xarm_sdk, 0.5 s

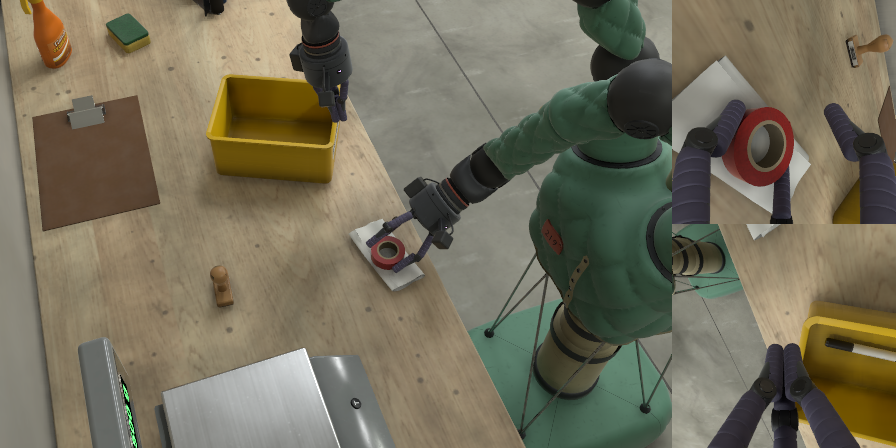R 548 -279 187, -14 15 -98, 96 25 -10, 2. L 536 -70 40, 81 5 -58, 58 4 82, 71. Camera 860 617 1149, -19 -56 -81, -95 33 0
right.set_servo_cartesian([547.9, -279.1, 187.3, -174.1, -10.2, 103.3])
right.set_gripper_position(16)
left.set_servo_cartesian([535.8, -70.2, 40.5, 125.3, 0.2, 93.9])
left.set_gripper_position(594)

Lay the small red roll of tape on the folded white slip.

right.set_servo_cartesian([547.8, -279.4, 187.2, -174.2, -10.2, 103.3])
right.set_gripper_position(0)
left.set_servo_cartesian([536.6, -70.7, 34.2, 125.2, 0.2, 93.8])
left.set_gripper_position(533)
